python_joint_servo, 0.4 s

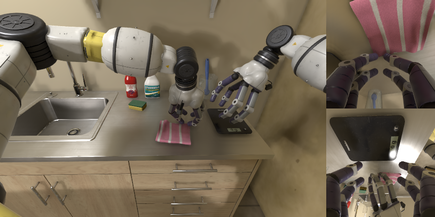R joints 98 12 -80 53 -64 93 23, 830 -6 1022, -18 44 -88, -93 -37 0, 120, tips 30 -72 235, 29 73 235, -29 72 235, -29 -72 235. L joints 117 28 -111 99 -88 70 158, 799 154 946, 36 -1 -93, 3 100 0, 15, tips 30 20 234, 29 -20 235, -29 -20 235, -29 21 235. Torso joints 522. Camera 154 33 1408, 79 31 -54, 37 -93 0
right.servo_j([1.704, 0.217, -1.404, 0.930, -1.121, 1.617, 0.406])
right.gripper.move(0.120)
right.move_thumb(0.030, -0.072, 0.235)
right.move_index(0.029, 0.073, 0.235)
right.move_middle(-0.029, 0.072, 0.235)
right.move_ring(-0.029, -0.072, 0.235)
left.servo_j([2.036, 0.483, -1.943, 1.721, -1.536, 1.221, 2.765])
left.gripper.move(0.015)
left.move_thumb(0.030, 0.020, 0.234)
left.move_index(0.029, -0.020, 0.235)
left.move_middle(-0.029, -0.020, 0.235)
left.move_ring(-0.029, 0.021, 0.235)
torso.move(0.522)

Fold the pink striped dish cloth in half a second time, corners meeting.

right.servo_j([1.704, 0.215, -1.404, 0.927, -1.121, 1.618, 0.405])
right.move_index(0.029, 0.074, 0.234)
right.move_middle(-0.029, 0.073, 0.235)
right.move_ring(-0.029, -0.073, 0.235)
left.servo_j([2.033, 0.484, -1.947, 1.725, -1.544, 1.217, 2.771])
left.gripper.move(0.000)
left.move_thumb(0.030, 0.014, 0.234)
left.move_index(0.029, -0.012, 0.235)
left.move_middle(-0.029, -0.010, 0.235)
left.move_ring(-0.029, 0.012, 0.235)
